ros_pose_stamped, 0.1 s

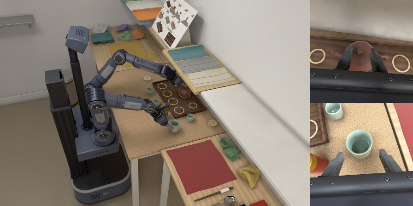R 459 -317 878, 64 -8 -76, -14 -99 -1, 76. L 697 -5 915, 74 4 -67, 5 -100 0, 38. Base. Camera -40 -1308 1993, 28 70 -65, 94 -34 3
right_pose: {position: {x: 0.4590, y: -0.3173, z: 0.8780}, orientation: {x: 0.937, y: -0.066, z: 0.343, w: 0.021}}
right_gripper: {position: 0.0759}
left_pose: {position: {x: 0.6966, y: -0.0053, z: 0.9149}, orientation: {x: -0.913, y: -0.024, z: -0.408, w: 0.012}}
left_gripper: {position: 0.0378}
base: {forward: 0.0000, left: 0.0000, turn_left: 0.000}

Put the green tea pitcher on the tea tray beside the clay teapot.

right_pose: {position: {x: 0.4591, y: -0.3171, z: 0.8780}, orientation: {x: 0.937, y: -0.065, z: 0.344, w: 0.021}}
left_pose: {position: {x: 0.6848, y: -0.0054, z: 0.9234}, orientation: {x: -0.913, y: -0.025, z: -0.408, w: 0.012}}
